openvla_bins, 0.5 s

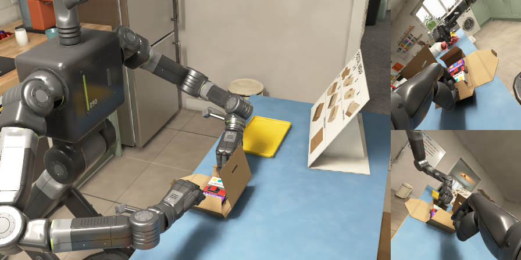R -10 187 1242, 41 31 86, 37 -92 15, 0, tips 21 44 81, 17 47 124, 6 44 75, -10 40 66, -22 38 60. L 84 138 1443, -5 97 25, 29 -23 93, 0, tips 21 -45 80, 17 -48 124, 6 -44 74, -10 -40 66, -22 -38 59. Base. Camera 869, -3 -87 -50

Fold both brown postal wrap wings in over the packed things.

128 128 128 128 128 128 0 128 128 128 128 128 128 128 128 128 128 128 128 128 128 128 128 126 126 123 128 129 0 129 128 128 128 130 128 128 128 128 128 128 128 128 128 128 128 128 128
